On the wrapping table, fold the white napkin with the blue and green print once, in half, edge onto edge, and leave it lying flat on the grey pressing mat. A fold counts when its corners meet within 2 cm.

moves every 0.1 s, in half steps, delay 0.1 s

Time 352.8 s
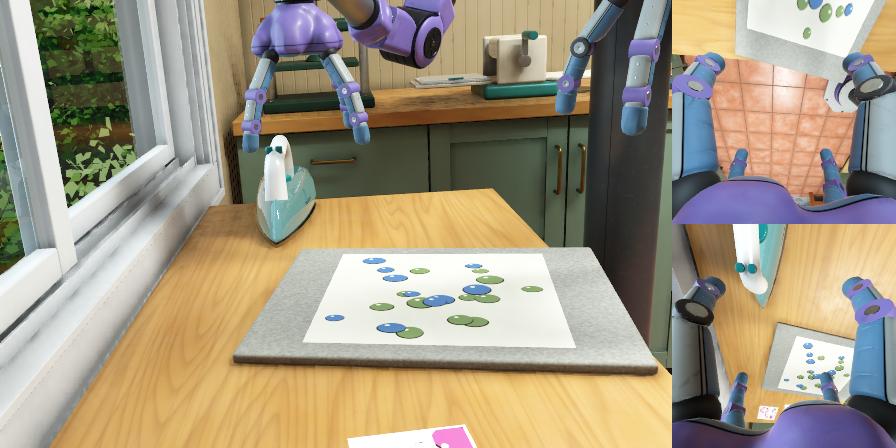C517 R484537506500600500577500436195t500390679i609500679m500609679r391500679 L584525430500600500423500564195t500610679i610500679m500390679r390500679

hold
Ri503500499r497500499
Ri513500494r487500494
Ri523500489r477500489
Ri526500486r474500486
Ri522500486r478500486
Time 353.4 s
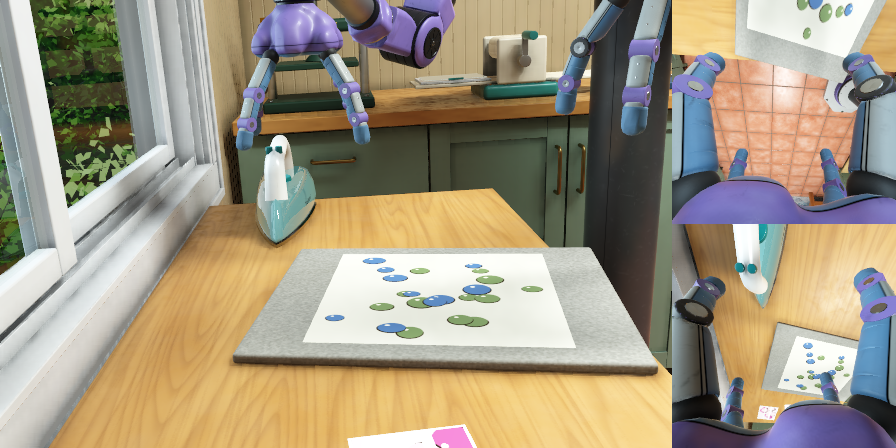C517 R484537506500600500577500436195t500390679i626500672m500609679r374500672 L584525431500600500423500564195t500610679i610500679m500390679r390500679

Ri515500488r485500488
hold
hold
R501502499500498500500t500501500m500499500 L504500499
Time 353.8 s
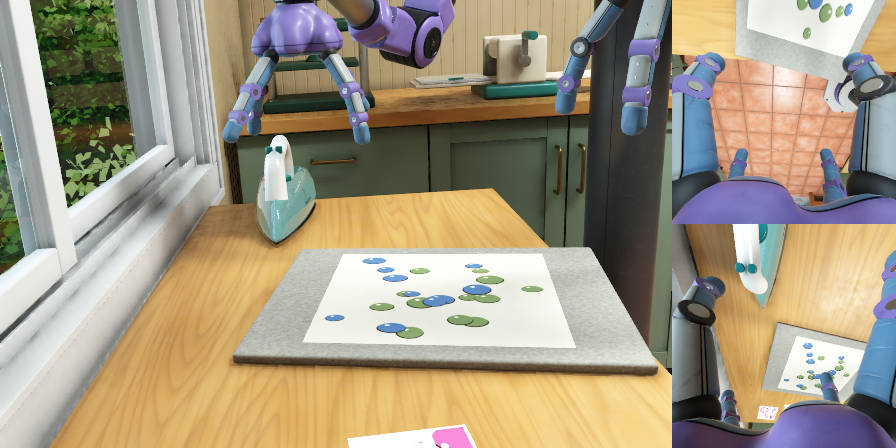C517 R484537506500600500577500436195t500390679i645500658m500609679r355500658 L584525431500600500423500564195t500610679i610500679m500390679r390500679

R508508486500492500500t500512500m500488500 L527498487
R516514471500484500500 L550496474
R525522460500478500500t500511500m500489500 L562494468
R529530453500472500500t500506499m500490499 L562494468
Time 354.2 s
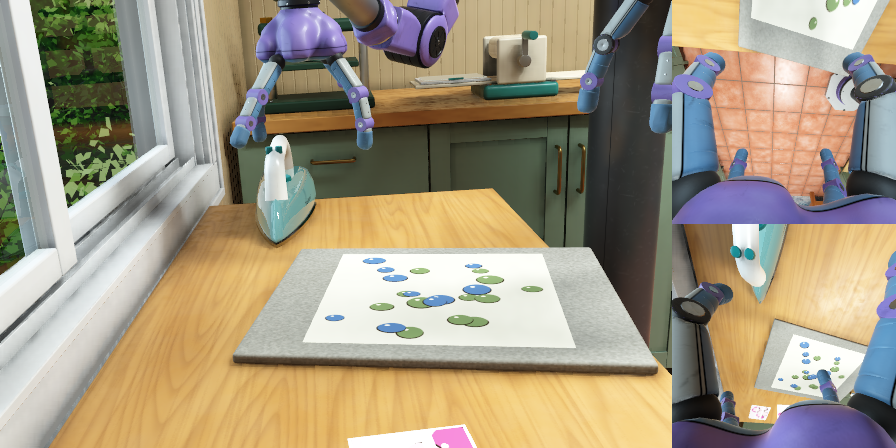C517 R486540502500600500582500442177t500402679i646500657m500598679r354500657 L591525427500600500423500564195t500610679i610500679m500390679r390500679

R530542449500468500500t500505500m500489500 L562494468
R530552449499466501500t500505500m500489500 L563494466
R529564453499468501500t500507500m500488500 L562494468
R526574456499470501500t500508500m500489500 L557494472
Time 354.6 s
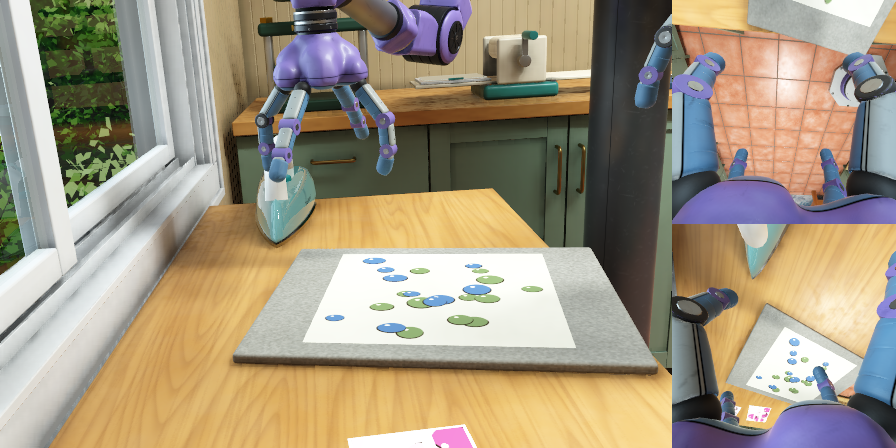C517 R492550491501600500593500463157t500409679i646500657m500586679r354500657 L605523420500600500424500565195t500610679i610500679m500390679r390500679

R522574463499476501500t500508500m500489500 L536498482
R518566473499480501500t500508500m500488500 L513500493
R510552481499486501500t500508500m500488500
R508538486496490501500t500508500m500488500
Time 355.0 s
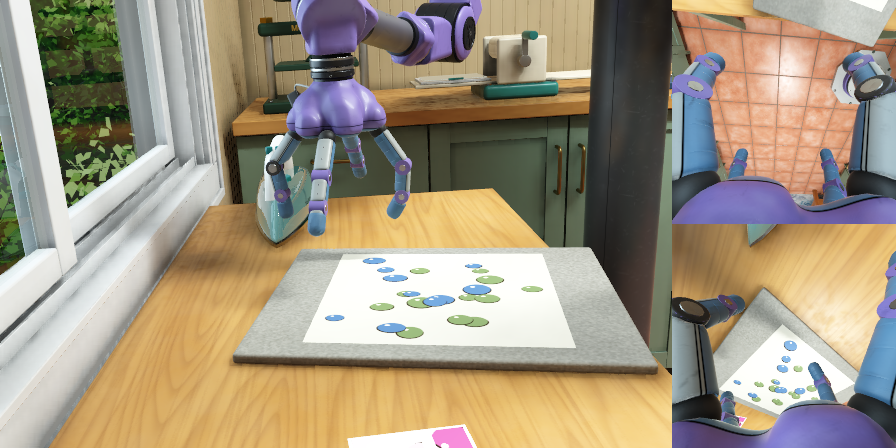C517 R497564484501600501598499480133t500419679i646500657m500571679r354500657 L611523417500600500424500564195t500610679i610500679m500390679r390500679

R504520493496494501500t500508500m500488500
R501508499499498501500t500508500m500488500
Rt500511500m500488500
Rt500512500m500488500
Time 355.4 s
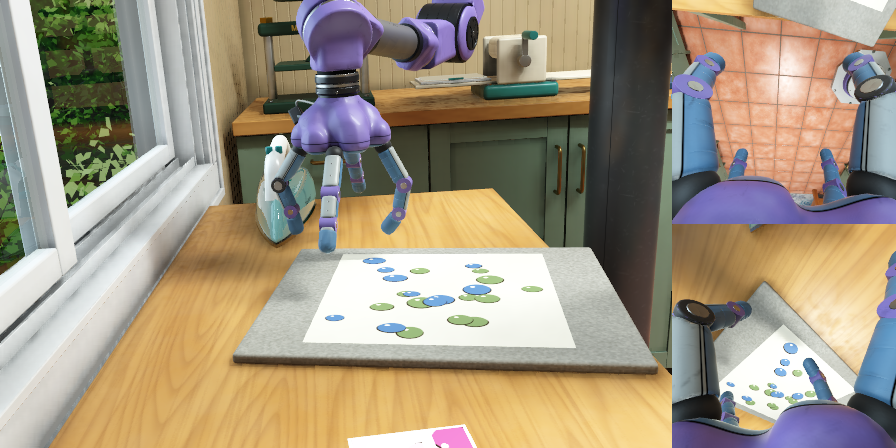C517 R498568482500600500599500484108t500429679i646500657m500557679r354500657 L611523417500600500423500564195t500610679i610500679m500390679r390500679

Rt500512500m500487496
Rt500512500m500487491
Rt500512500m500489489
Rt500512499m500488488
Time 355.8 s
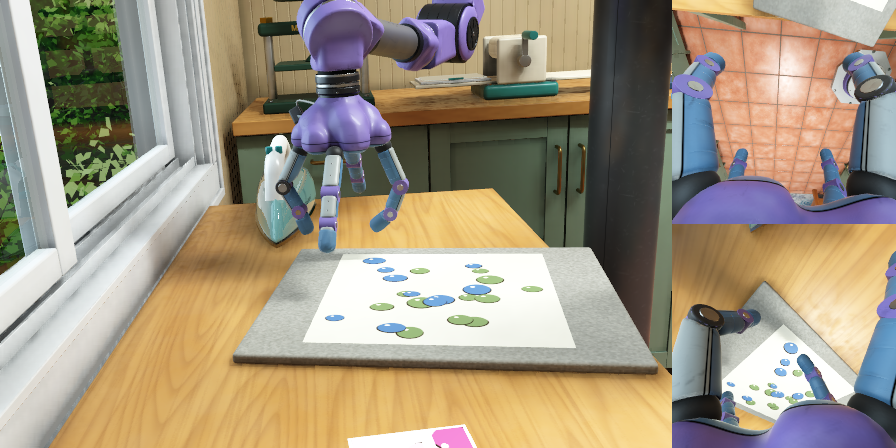C517 R497568482500600500599500484076t500445679i646500657m500541673r354500657 L611523417500600500423500564195t500610679i610500679m500390679r390500679

Rt500512493m500489492
Rt500512489m500489495
Rt500511487
Rt500512490m500494499
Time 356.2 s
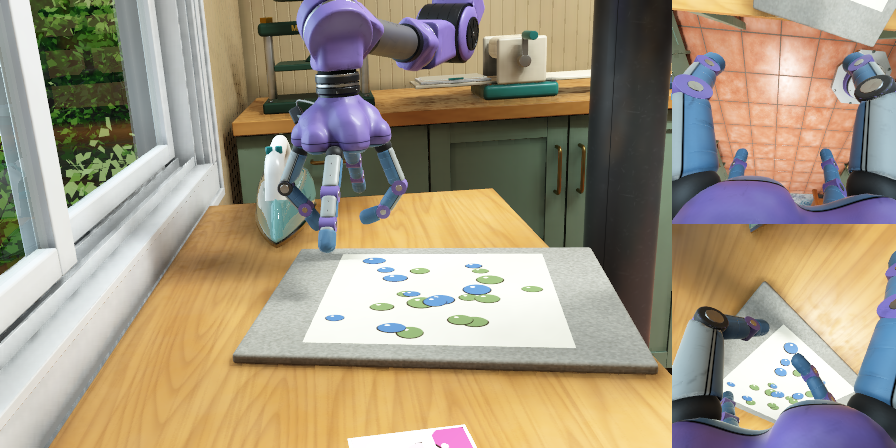C517 R497568482500600500599500484047t500461670i646500657m500528663r354500657 L611523417500600500423500564195t500610679i610500679m500390679r390500679

Rt500510495m500495500
Rt500507498
Rt500504499
Rt500504500
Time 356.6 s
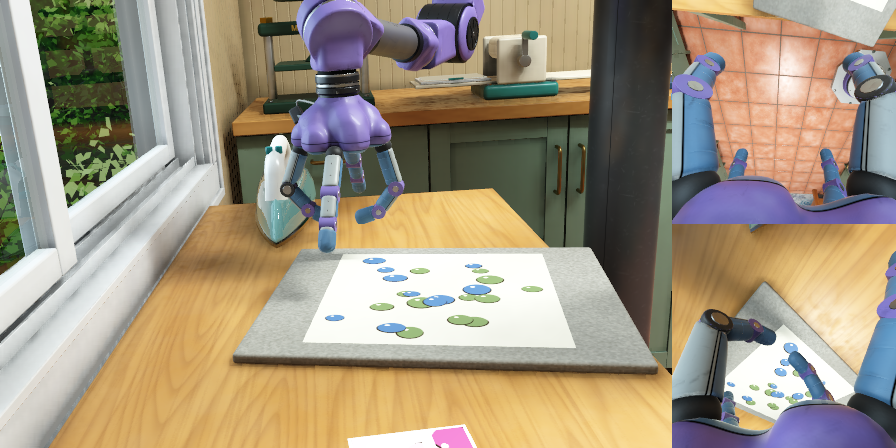C517 R497568482500600500599500484030t500473663i646500657m500522663r354500657 L611523417500600500423500564195t500610679i610500679m500390679r390500679

Rt500504500
Rt500501500m500499500
R500502500t500503500
R500506500t500502499i499500501m500497499r501500501
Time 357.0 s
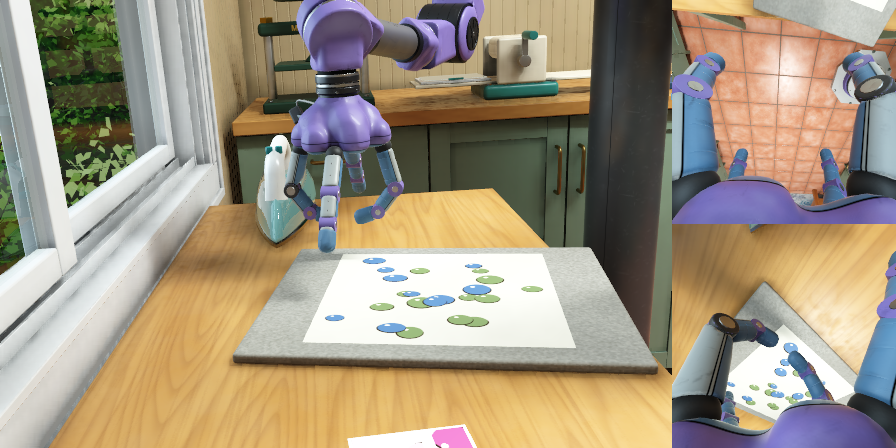C517 R497568482500600500599500484026t500476663i646500657m500522663r354500657 L611523417500600500423500564195t500610679i610500679m500390679r390500679

R499510499t500504497i496500503m500494496r504500503
R499512499t500501500i501500500m500501500r499500500
R501512499t500500501
R501510499
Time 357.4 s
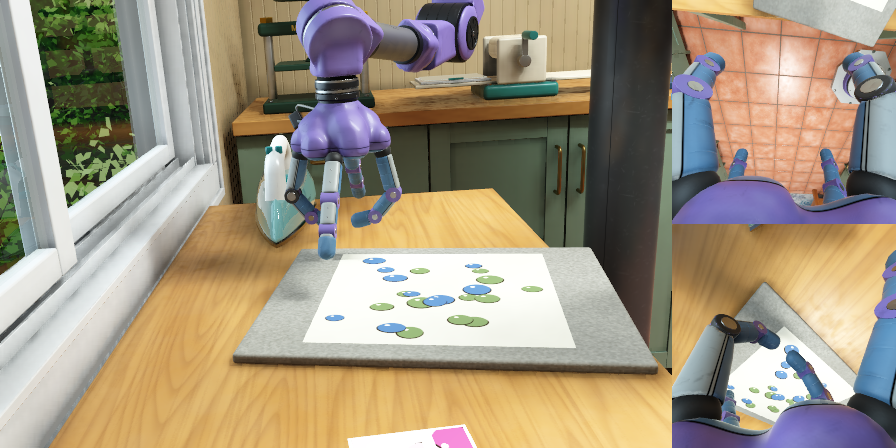C517 R497570482500600500599500484020t500479662i646500658m500519661r354500658 L611523417500600500423500564195t500610679i610500679m500390679r390500679

R499510499
R499510499
R500512500
R500512497
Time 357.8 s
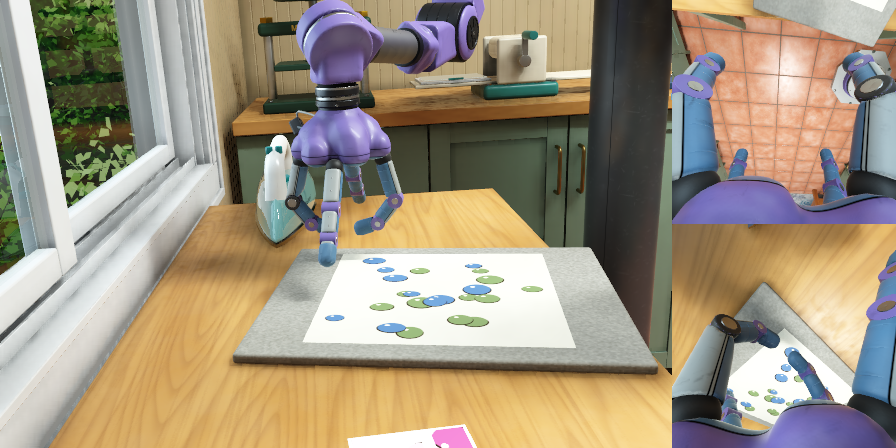C517 R497573482500600500599500484024t500478663i645500658m500522662r355500658 L611523417500600500423500564195t500610679i610500679m500390679r390500679

R499512499
R499510499
R500510500
R500510497
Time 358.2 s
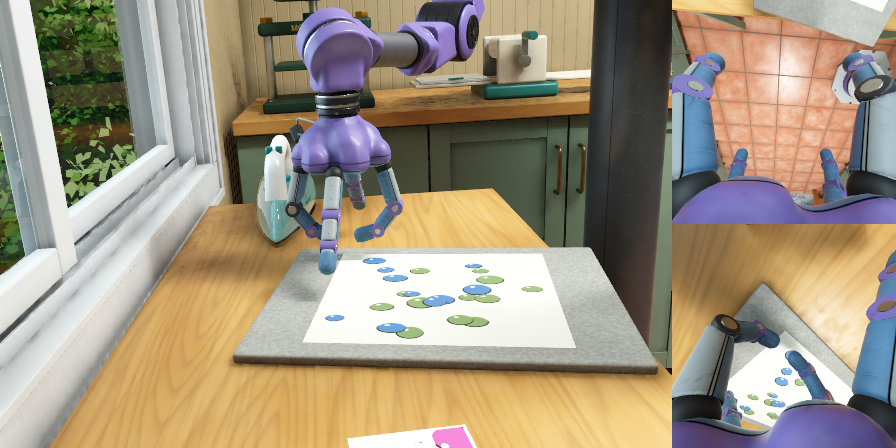C517 R497575482500600500599500484024t500478663i645500658m500522662r355500658 L611523417500600500423500564195t500610679i610500679m500390679r390500679

R501512499
R500516500
R500518500
R500516500
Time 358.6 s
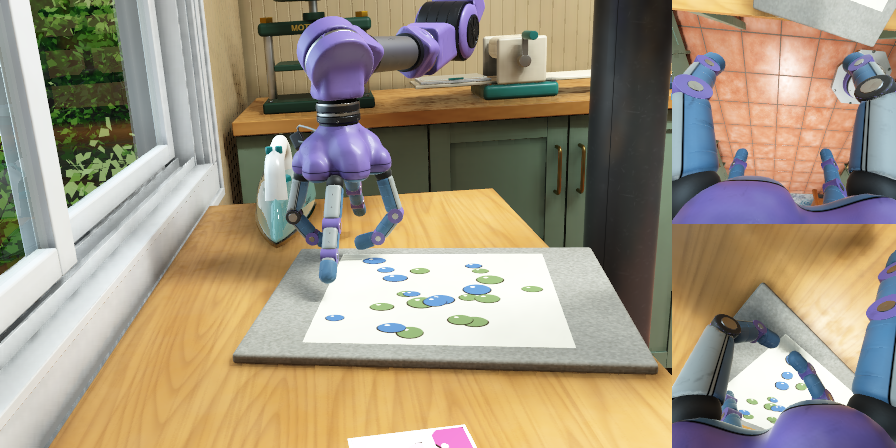C517 R497578481500600500599500484024t500478663i645500658m500522662r355500658 L611523417500600500423500564195t500610679i610500679m500390679r390500679

R500512500
R501512501
R500508500
hold
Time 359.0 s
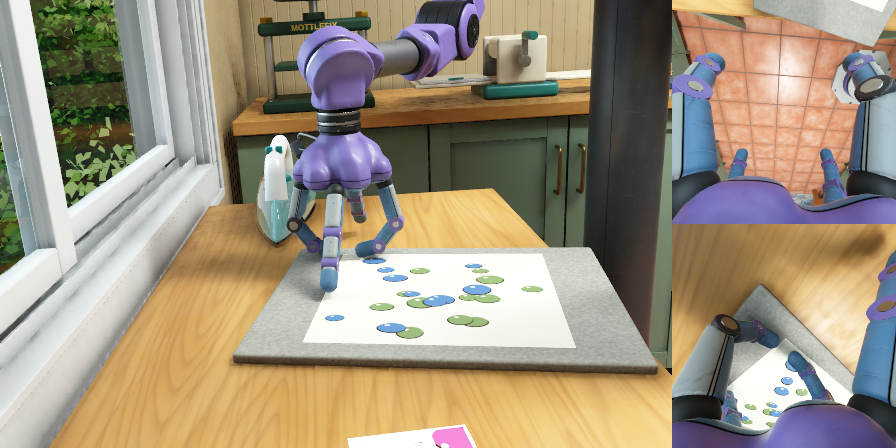C517 R497581481500600500599500484024t500478663i645500658m500522662r355500658 L611523417500600500423500564195t500610679i610500679m500390679r390500679

hold
hold
R500506500
R500508500
R501508501
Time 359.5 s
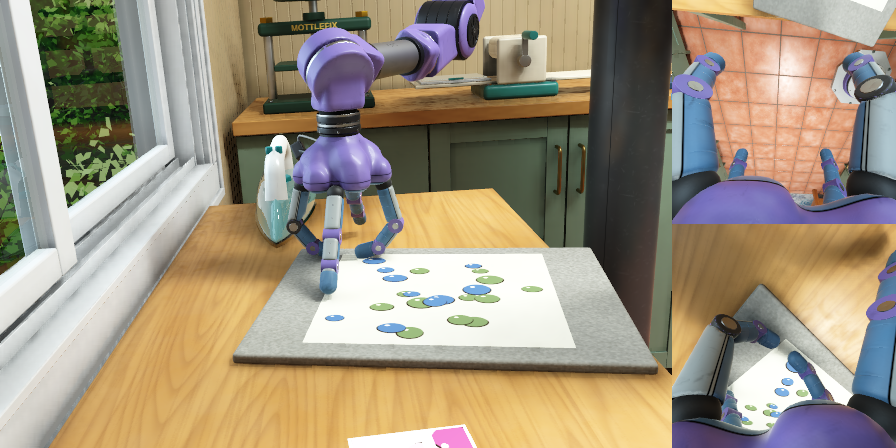C517 R497581481500600500599500484023t500479662i645500658m500521662r355500658 L611523417500600500423500564195t500610679i610500679m500390679r390500679

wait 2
Rm500501502
R501506501t500504501i501500499m500496501r499500499
R501502501
Rt500504501
Rt500505500m500496500
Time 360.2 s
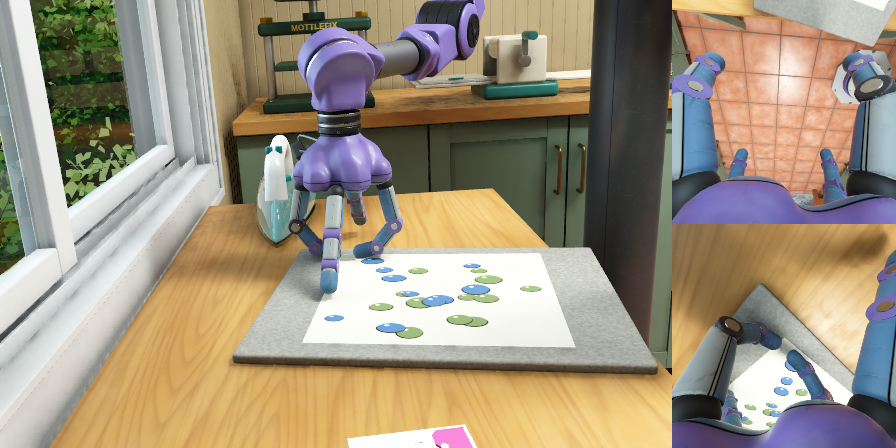C517 R497581481500600500599500484016t500482663i645500659m500518662r355500659 L611523417500600500423500564195t500610679i610500679m500390679r390500679

Rt500505500m500496500
Rt500505500m500496500
Rt500505501m500496501
Rt500504501m500496501
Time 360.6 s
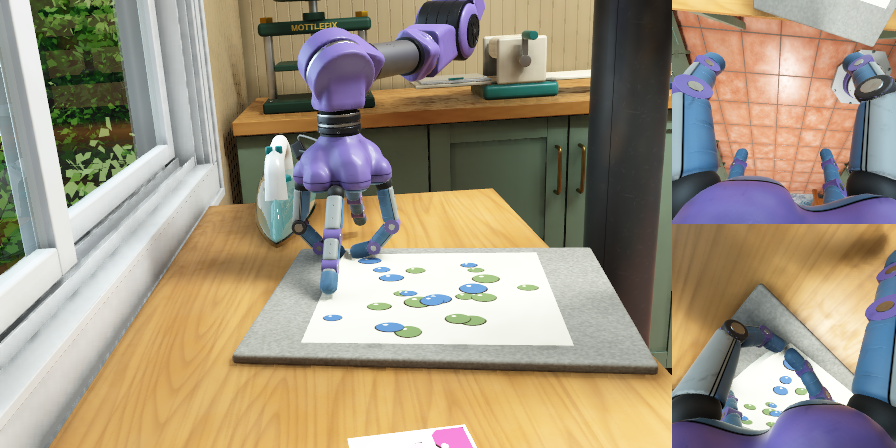C517 R497581481500600500599500484006t500488662i644500659m500514662r356500659 L611523417500600500423500564195t500610679i610500679m500390679r390500679

Rt500504501m500496501
Rt500505500m500495500
Rt500505500m500495500
Rt500504500m499500500
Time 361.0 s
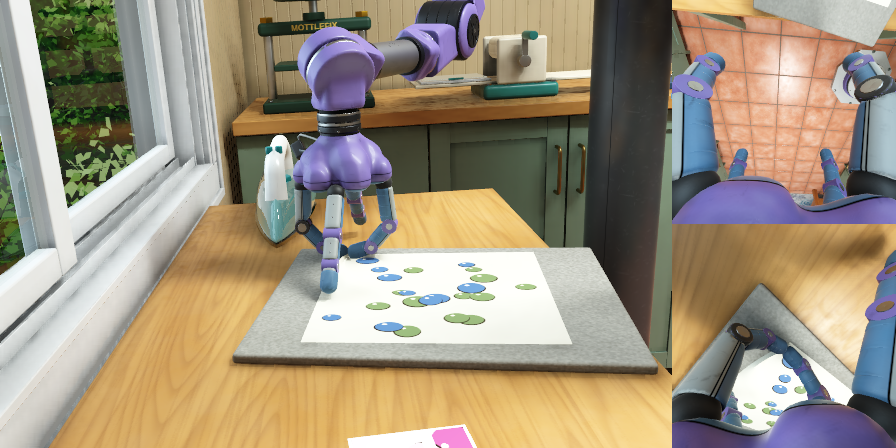C517 R497581481500600500599500484000t500493664i644500659m500511663r356500659 L611523417500600500423500564195t500610679i610500679m500390679r390500679

Rt500503497i501500499m500495497r499500499
Rt500505495i497500503m500492494r503500503
R501506501i492500506m500491494r508500506
R500502500i490500508r510500508
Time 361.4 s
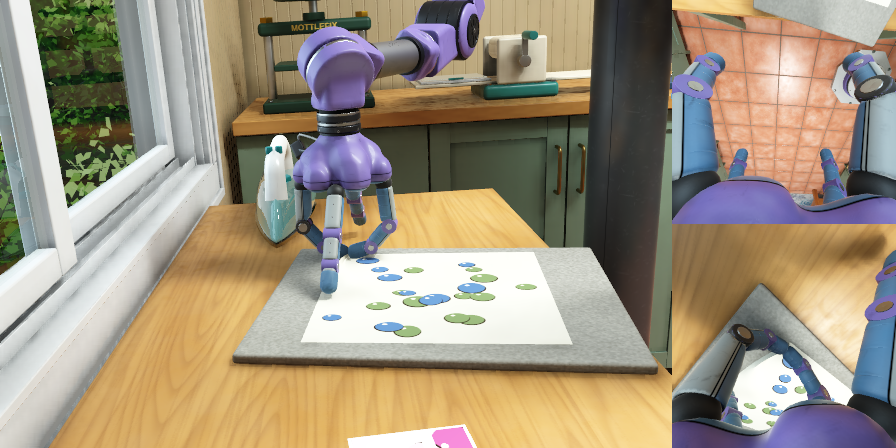C517 R497581481500600500599500484000t500494663i643500661m500511663r357500661 L611523417500600500423500564195t500610679i610500679m500390679r390500679

R500498500i492500506r508500506
R501490499i492500506r508500506
R503484497501502499500i492500505r508500506
R506478494501504499500i493500504r508500505
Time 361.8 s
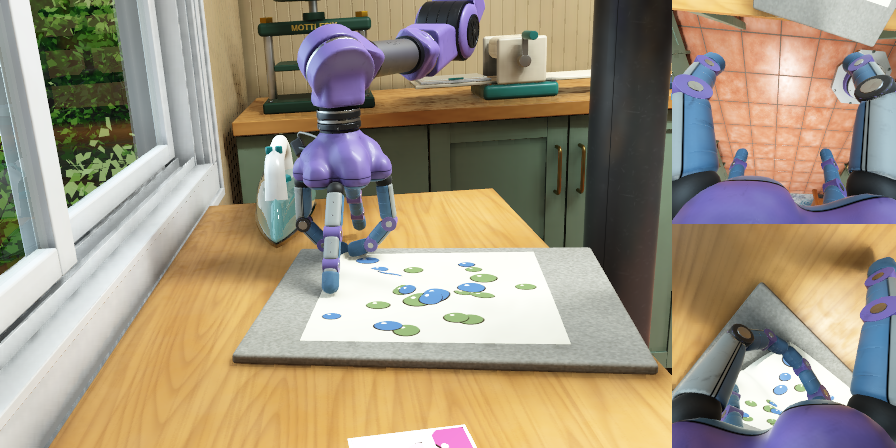C517 R497579481500600500599500484000t500494663i632500669m500510663r367500668 L611523417500600500423500564195t500610679i610500679m500390679r390500679

R506476494500504500500i495500503r505500503
R504478493i494500503r502500501
R503488497i494500503r504500502
hold
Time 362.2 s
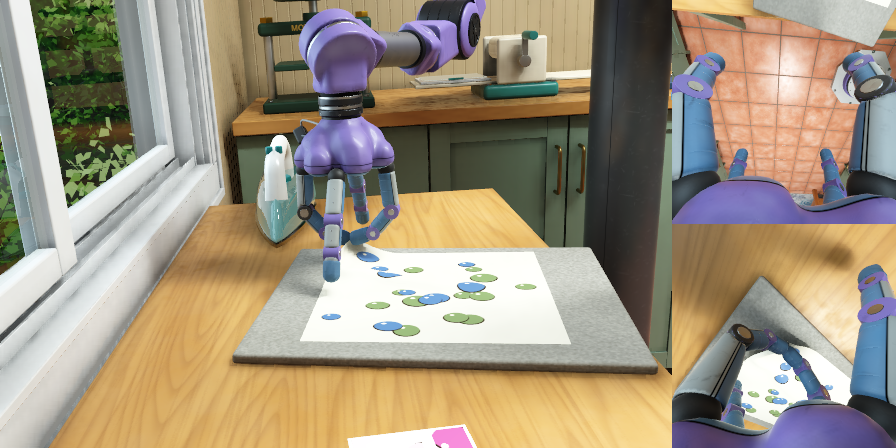C517 R498575480500600499598500482000t500494663i624500673m500510663r373500672 L611523417500600500423500564195t500610679i610500679m500390679r390500679

Ri495500502r504500502
Ri495500502r504500502
Ri495500502r504500502
Rr504500502
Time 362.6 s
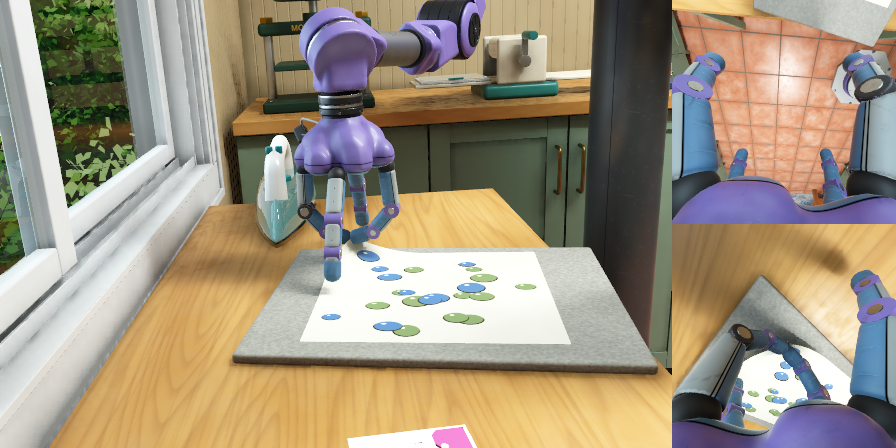C517 R498575480500600500598500482000t500494663i617500676m500510663r379500675 L611523417500600500423500564195t500610679i610500679m500390679r390500679

Rr504500501
Rr503500501
Rr503500501
Rr502500501
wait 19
Rm500492495
hold
hold
hold
hold
R511490488500502500500
R524480476500504500500
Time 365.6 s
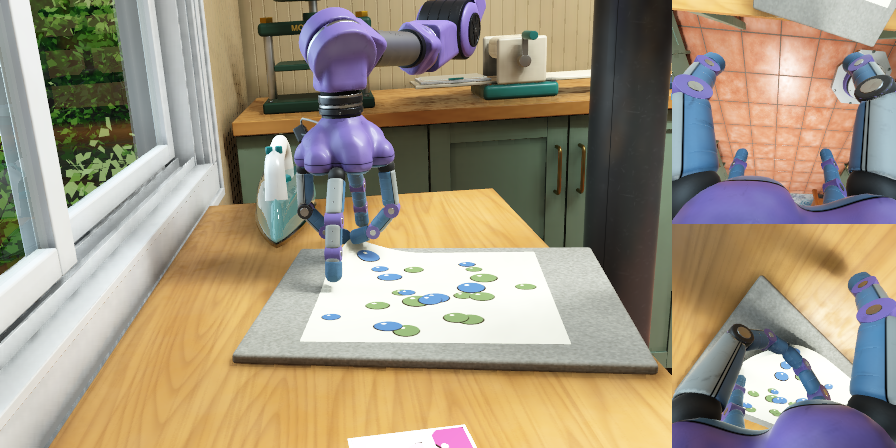C517 R498575480500600500598500482000t500494664i616500677m500510663r384500677 L611523417500600500423500564195t500610679i610500679m500390679r390500679

R535472464500506500500
R543472458500508500500
R553474454500508500500
R559480454500506500500
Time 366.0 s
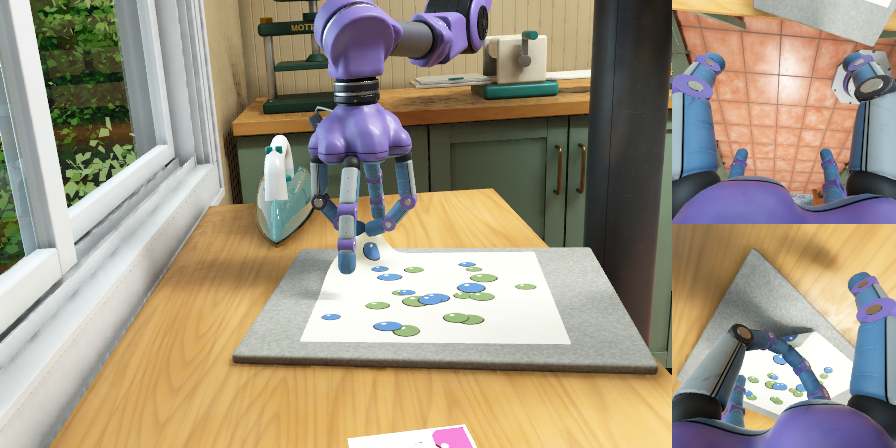C517 R505570473500600499597500477000t500494664i616500677m500510663r384500677 L611523417500600500423500564195t500610679i610500679m500390679r390500679

R561486454499504499500
R566494455499504499500
R567496456
R570500462500504500500
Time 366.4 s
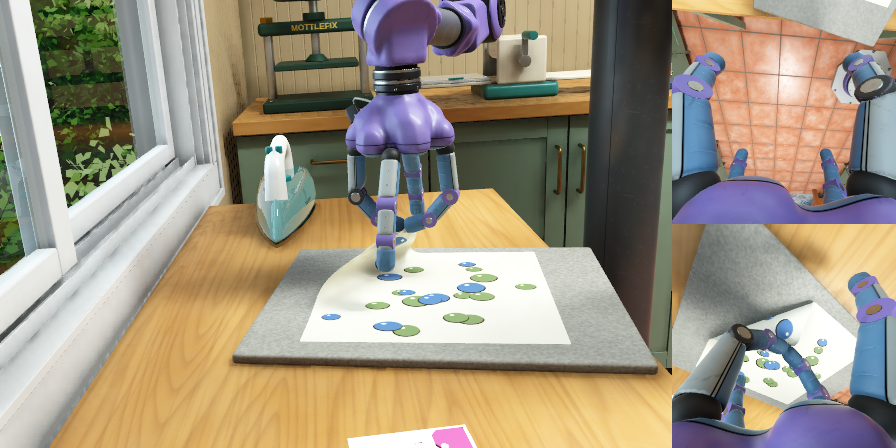C517 R518567463501600499596499473000t500494664i616500677m500510663r384500677 L611523417500600500423500564195t500610679i610500679m500390679r390500679

R573500470499504499500
R576498479
R578496491500494497500
R575494503501488493500
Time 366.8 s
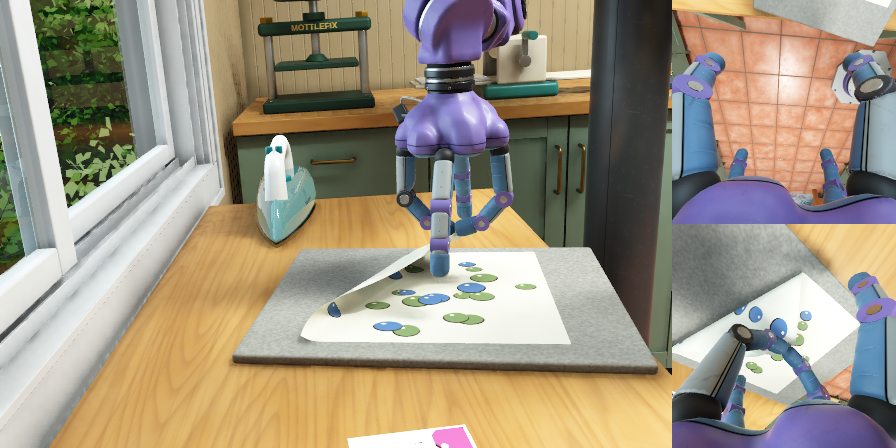C517 R534567457501600499596498471000t500494664i616500677m500510663r384500677 L611523417500600500423500564195t500610679i610500679m500390679r390500679

R573498520503484489500
R567500531505480486500
R555510541505476483500
R545520543505472480500
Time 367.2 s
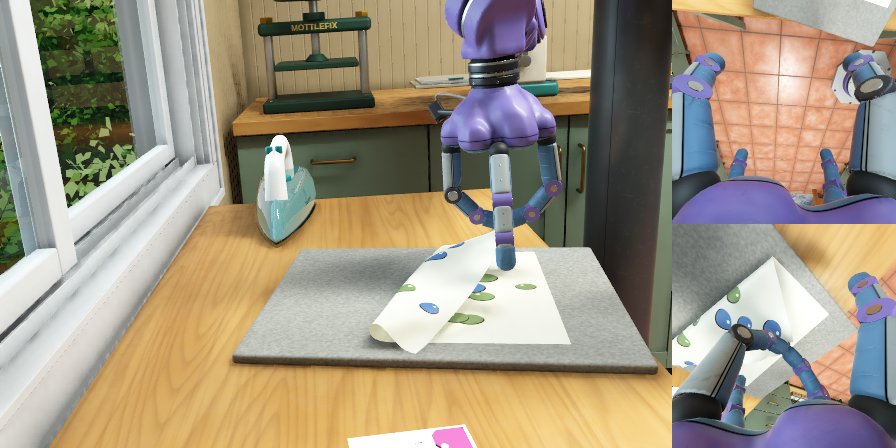C517 R550566460508600501598492482000t500494664i616500677m500510663r384500677 L611523417500600500423500564195t500610679i610500679m500390679r390500679

R532530542501472479500
R525534535497476477500
R516534527495480479500
R510528518495482482500
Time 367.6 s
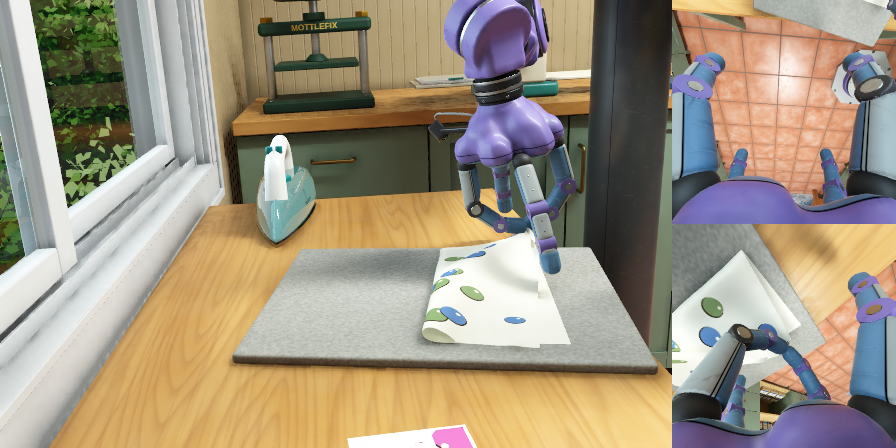C517 R558571469522598503598478502000t500494664i616500677m501510663r384500677 L611523417500600500423500564195t500610679i610500679m500390679r390500679

R506524514496486487500
R504518510496490490500
hold
R500502500
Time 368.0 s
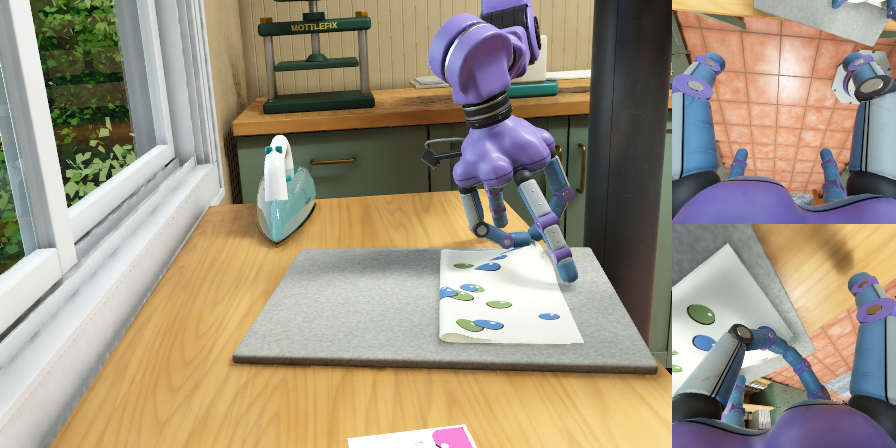C517 R560576472531595503594468513000t500494664i616500677m501510663r384500677 L611523417500600500423500564195t500610679i610500679m500390679r390500679

hold
hold
hold
hold
hold
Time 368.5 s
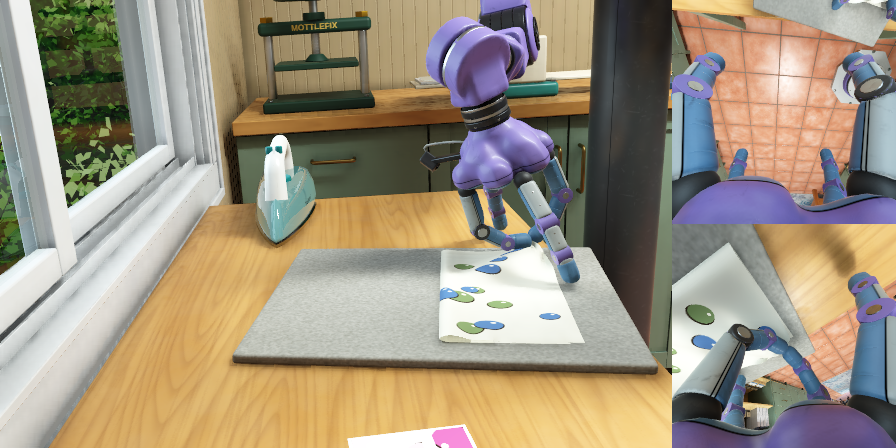C517 R560576472532595503594468513000t500494664i616500677m501510663r384500677 L611523417500600500423500564195t500610679i610500679m500390679r390500679

hold
hold
hold
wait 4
Rt500504496i501500500
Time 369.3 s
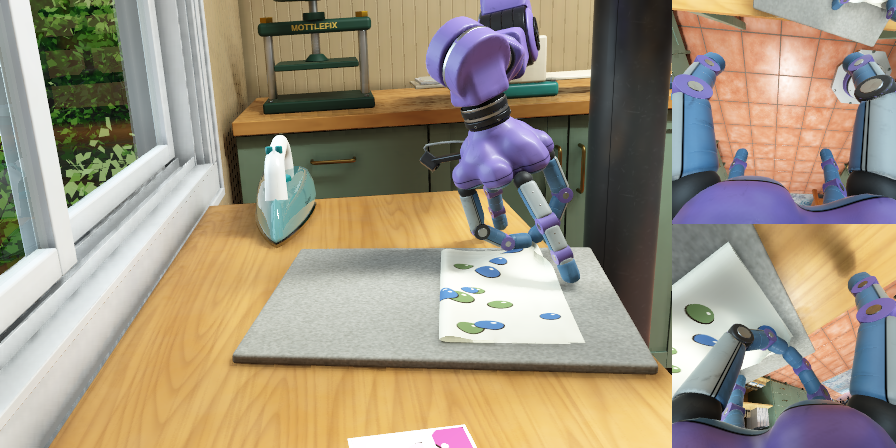C517 R560576472532595503594468513000t500494664i616500677m501510663r384500677 L611523417500600500423500564195t500610679i610500679m500390679r390500679

Rt500501497i509500496m499496496r491500496
Rt500494499i517500491m499502499r480500489
Rt500491499i523500486m499506500r477500486
Rt500491500i520500486m500507501r480500486
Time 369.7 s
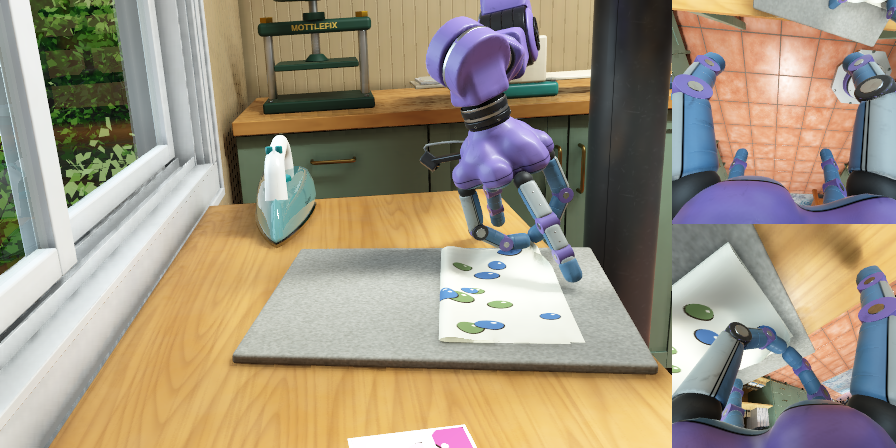C517 R560576472532595503594468513000t500490662i627500671m500510662r371500671 L611523417500600500423500564195t500610679i610500679m500390679r390500679

Rt500495500i513500490m500505501r487500490
Ri506500495r493500494
Ri505500496r497500497
hold
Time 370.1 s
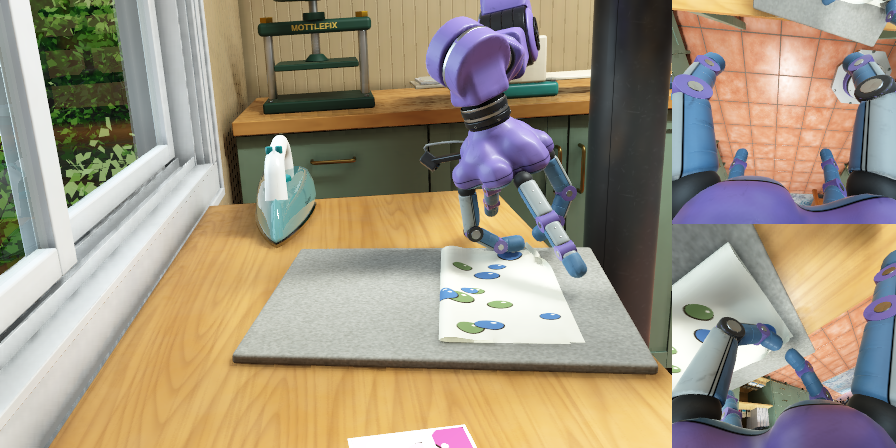C517 R560576472532595503594468513013t500483662i643500660m500516663r356500659 L611523417500600500423500564195t500610679i610500679m500390679r390500679

Ri502500498r497500497
Ri502500498
hold
Ri503500497
R500496500t500493501m500507500
R500478500t500482501m500519502
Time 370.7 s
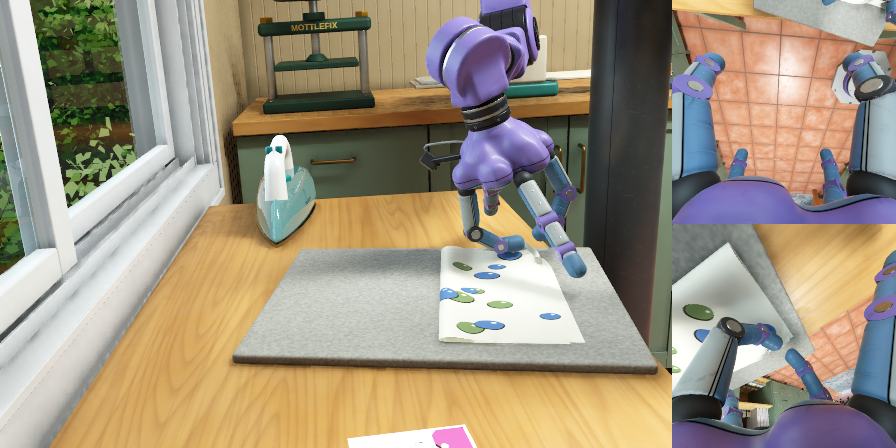C517 R560576472532595503594468513013t500483662i644500660m500516663r356500660 L611523417500600500423500564195t500610679i610500679m500390679r390500679

R497456500t500479510m500530516
R492436503497500500500t500467516m500537516
R483426509493500502500t500472513
R471424516490498502500t500481506
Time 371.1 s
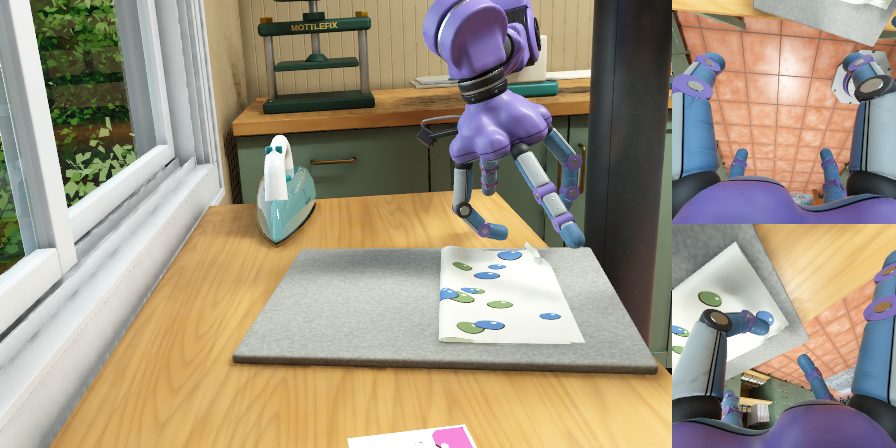C517 R559566472532595501594469514078t500452676i643500660m500550678r356500660 L611523417500600500423500564195t500610679i610500679m500390679r390500679

R462428522489498500500
R458438523489500500500
R462450522490500502500
R468464519493500502500
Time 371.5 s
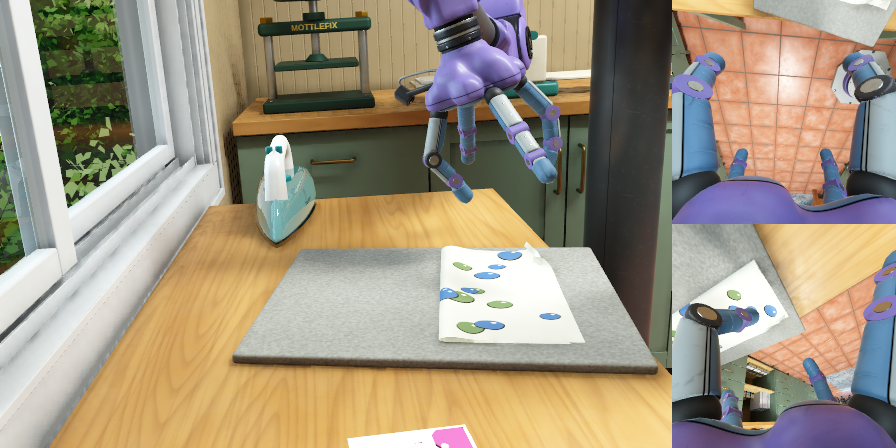C517 R551551476530595492594472517099t500440679i643500660m500559679r356500660 L611523417500600500423500564195t500610679i610500679m500390679r390500679

R476474513496498499500
R487486507499498499500
R496496501
hold
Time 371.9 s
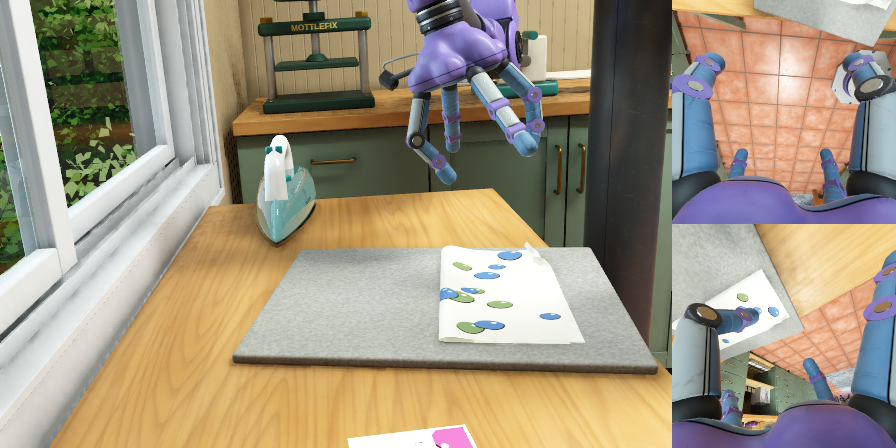C517 R547546479530595489594472519099t500440679i643500660m500559679r356500660 L611523417500600500423500564195t500610679i610500679m500390679r390500679

hold
R498516490500494506500
R495532479500488511500
R495546470500482514500
R495554465499476518500
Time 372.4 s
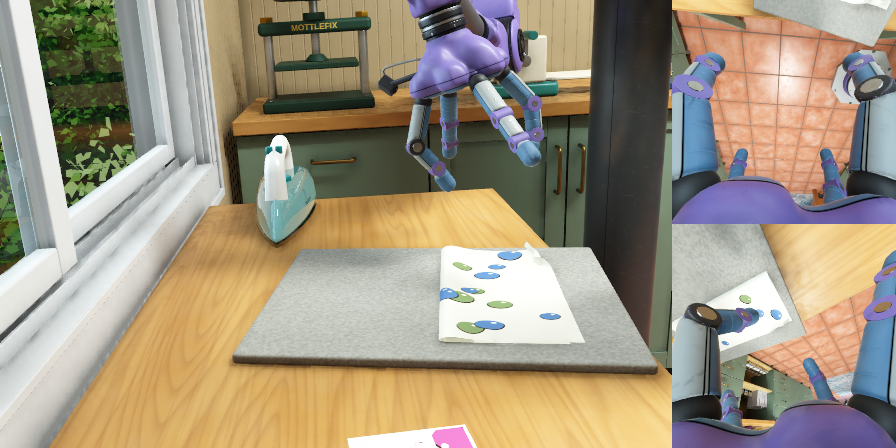C517 R546550476527596491594476523099t500440679i643500660m500559679r356500660 L611523417500600500423500564195t500610679i610500679m500390679r390500679

R492560462499474521500
R494560461499476521500
R494560463498476520500
R495554465498478520500
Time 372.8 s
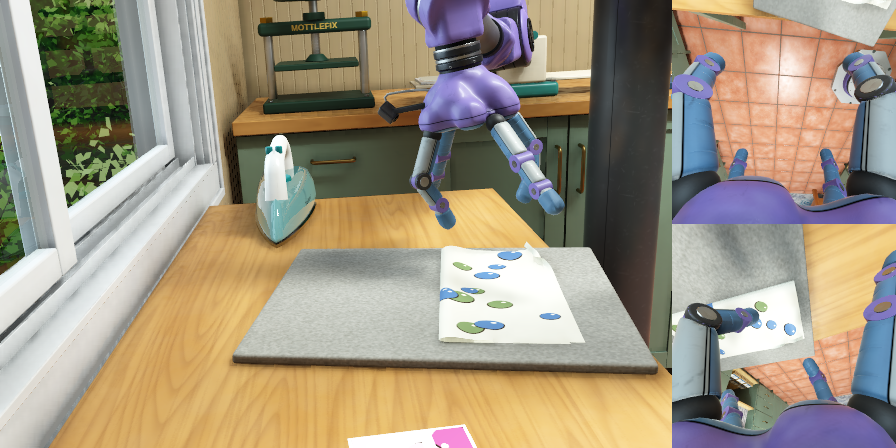C517 R544562469516599495591487539100t500440679i643500660m500559679r356500660 L611523417500600500423500564195t500610679i610500679m500390679r390500679

R495546470497482517500
R497536477497486514500
R498530487499492507500
R500526494
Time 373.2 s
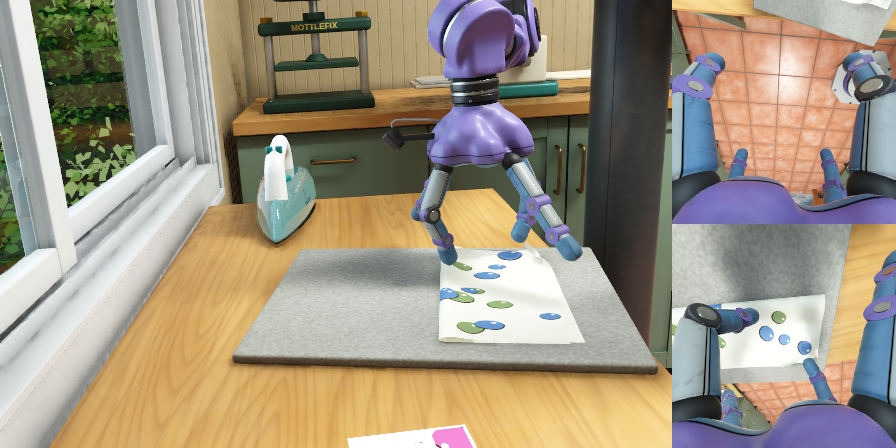C517 R543572463505600497585498552100t500440679i643500660m500559679r356500660 L611523417500600500423500564195t500610679i610500679m500390679r390500679

R499520499
R500514503
R500508500499500501500
R501506501
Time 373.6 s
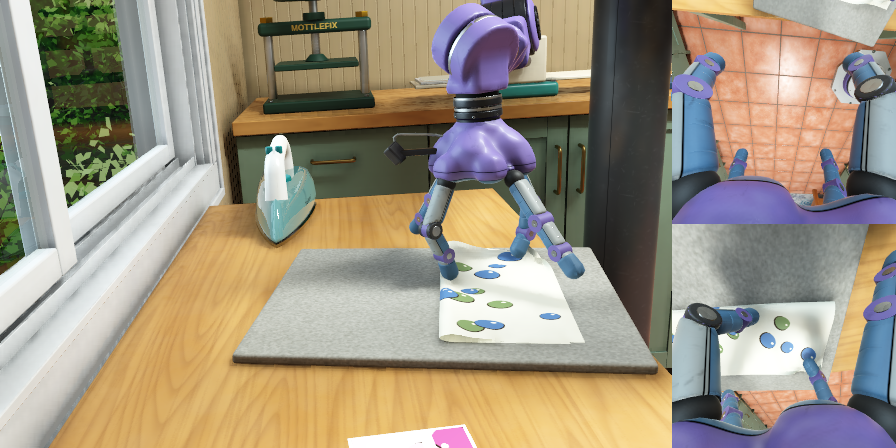C517 R543576462504600496585499553099t500441679i643500660m500559679r356500660 L611523417500600500423500564195t500610679i610500679m500390679r390500679

hold
hold
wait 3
R509504505t500486501m500514500
R514504511t500475500m500525499
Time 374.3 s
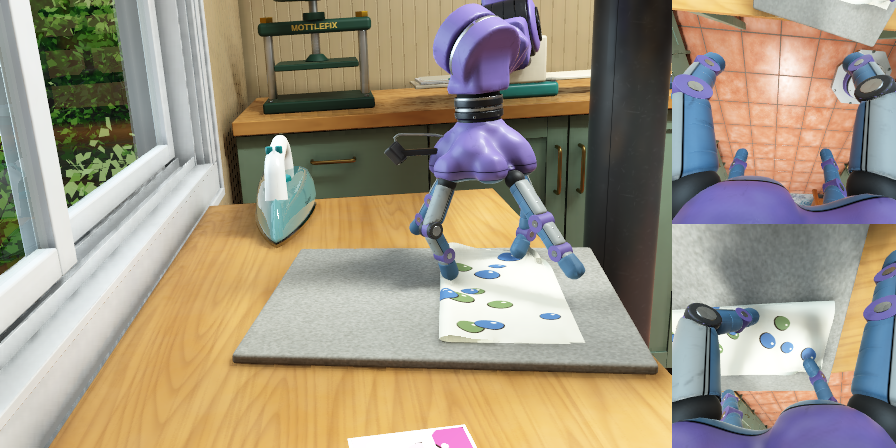C517 R543577462503600496585499553099t500440679i643500660m500559679r356500660 L611523417500600500423500564195t500610679i610500679m500390679r390500679

R517506511t500473499m500528498
R513506510t500478498m500523498
R511504508t500493499m500516498
R510502507t500506500m500509499
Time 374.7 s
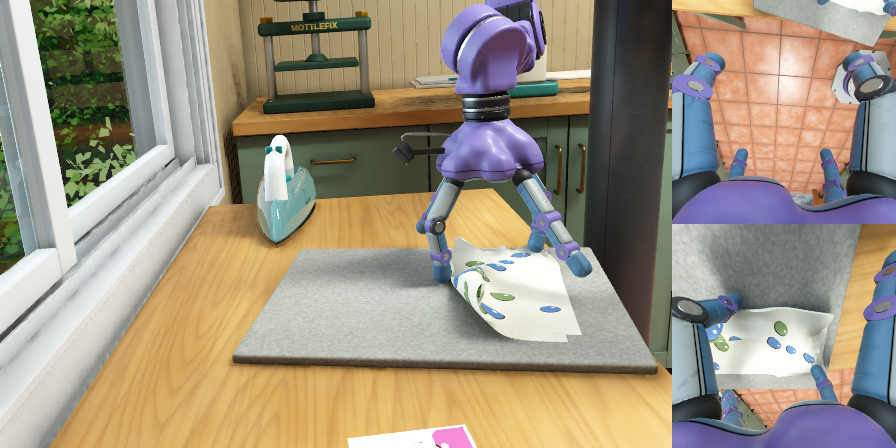C517 R546577464504600496585499553151t500413678i643500660m500584678r356500660 L611523417500600500423500564195t500610679i610500679m500390679r390500679

Rt500509501m500498501
Rt500509501m500490502
Rt500507501m500489502
Rt500507501m500491501
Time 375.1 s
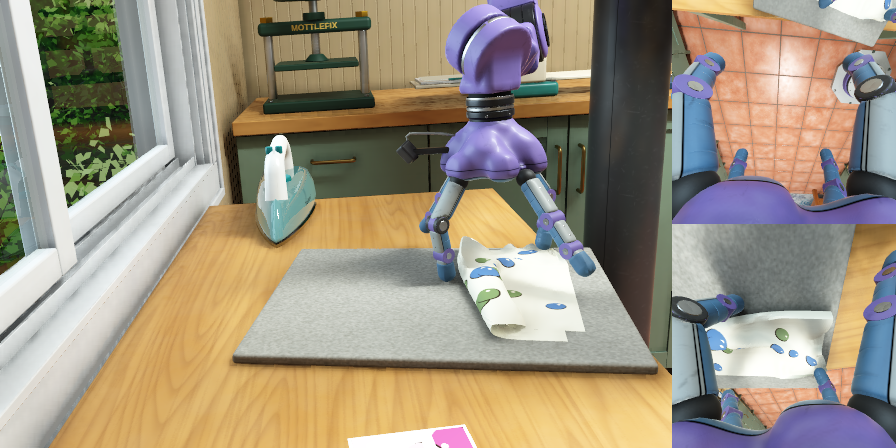C517 R547577465503600496585500553151t500418678i643500660m500588678r356500660 L611523417500600500423500564195t500610679i610500679m500390679r390500679

Rt500499500i503500497r498500498
R501496501t500499500
R500486500t500499500
R494472500t500501500i502500498m500494500r498500498
